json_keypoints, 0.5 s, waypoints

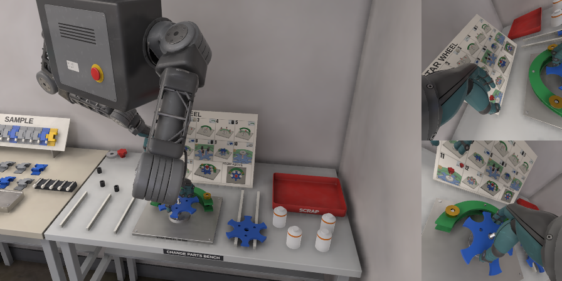R 124 -115 61, -1 -1 -100, 100 -3 0, 81, tips 15 -1 124, 24 96 125, 6 95 125, -10 43 55. L 220 80 141, 0 0 -100, -94 35 0, 40, tips 15 -19 124, 24 -74 125, 7 -74 125, -10 -41 66. Base. Camera -622 -822 860, 70 53 -48, 60 -80 0
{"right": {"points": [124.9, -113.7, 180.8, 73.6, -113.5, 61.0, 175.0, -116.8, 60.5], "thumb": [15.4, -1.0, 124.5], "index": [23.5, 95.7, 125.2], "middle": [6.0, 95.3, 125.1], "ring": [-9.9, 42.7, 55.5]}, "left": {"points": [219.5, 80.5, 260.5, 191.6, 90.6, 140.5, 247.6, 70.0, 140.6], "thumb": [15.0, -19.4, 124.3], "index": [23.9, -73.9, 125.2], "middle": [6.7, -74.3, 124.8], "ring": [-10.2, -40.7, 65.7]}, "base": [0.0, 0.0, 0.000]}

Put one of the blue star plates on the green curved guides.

{"right": {"points": [125.0, -113.6, 170.8, 80.6, -113.7, 51.0, 168.0, -116.6, 50.6], "thumb": [16.0, 22.8, 124.5], "index": [23.3, 83.3, 126.2], "middle": [4.9, 84.4, 124.2], "ring": [-9.9, 42.3, 55.8]}, "left": {"points": [219.3, 80.1, 260.7, 191.4, 90.1, 140.6, 247.4, 69.6, 140.7], "thumb": [14.9, -19.5, 124.3], "index": [23.9, -73.8, 125.2], "middle": [6.7, -74.2, 124.9], "ring": [-10.2, -40.7, 65.8]}, "base": [-0.1, 0.1, 0.000]}
